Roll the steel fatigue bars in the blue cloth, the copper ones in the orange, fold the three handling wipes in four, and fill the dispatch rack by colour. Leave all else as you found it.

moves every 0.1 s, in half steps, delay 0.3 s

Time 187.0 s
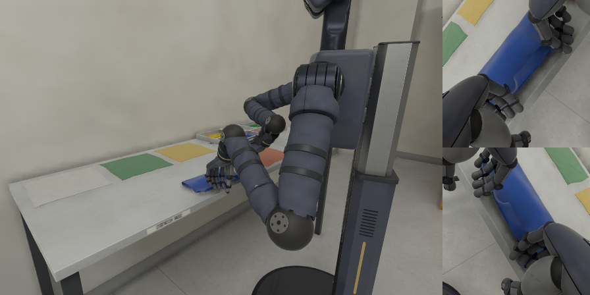C516 R527593473510599497404511527026t515526625i521568625m504567625r487568622l472570609e537536548 L502593447505599491545490411027t515474624i521432625m504433625r488432622l472430609e535574361

R500496500
hold
hold
hold
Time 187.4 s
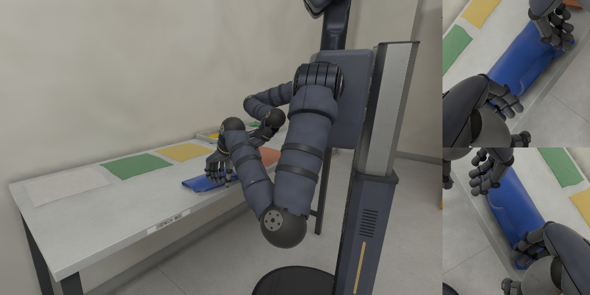C516 R527588474510599497404511527026t515526625i521568625m504567625r487568622l472570609e537534549 L502588447505599491545490411027t515474624i521432625m504433625r488432622l472430609e532573362

hold
hold
R493494515 L497496510497500500500t500505500i500495500m500495500r500494500l500494500
R488490531 L494492522495502496500t500512500i500488500m500488500r500489500l500488500
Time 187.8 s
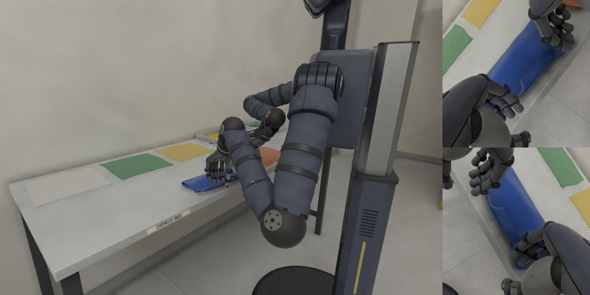C516 R527588474510599497404511527026t515526625i521568625m504567625r487568622l472570609e537534548 L502588447505599491545490411027t515474624i521432625m504433625r488432622l472430609e532573362

R484488542e520470545 L493492530492504496500i500489500r500489500
R482486546e524466549 L492490533492502496500
R480484550e531468549 L492490533492502496500
R480486550e535470551 L495490534493502498500
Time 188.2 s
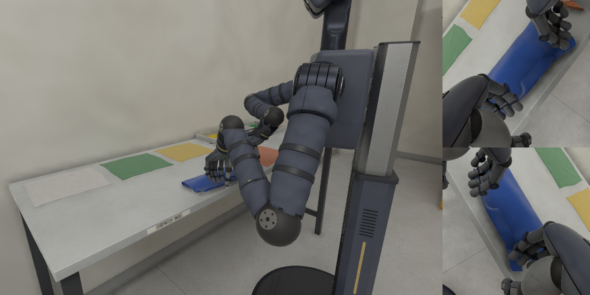C516 R526587477510599498404511527026t515526625i521568625m504567625r487568622l472570609e538532552 L501587449506599489544488411036t515479625i521427625m504428625r488427622l472425609e529574366

R478486551 L498492534494502499500
R478488551 L501496532496502498500
R476490552500500503500 L505502534
R478490554501500504500 L512508536
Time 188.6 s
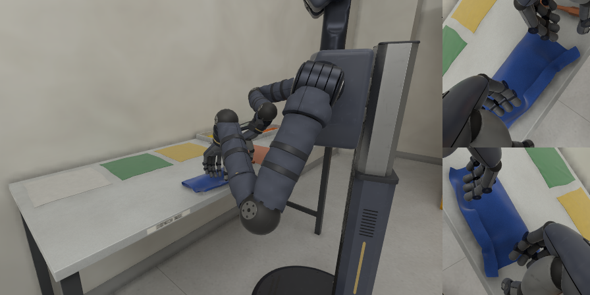C516 R522584487510599497404511527026t515526625i521568625m504567625r487568622l472570609e545525563 L500585456508598483542481411050t515486624i521421625m504421625r488420622l472419609e521576378

R477490557502502506500 L516512538
R478492558503502508500 L517516537
R478492558502500509500e547476530 L515520531
R480492554502500509500e547478530 L512520523
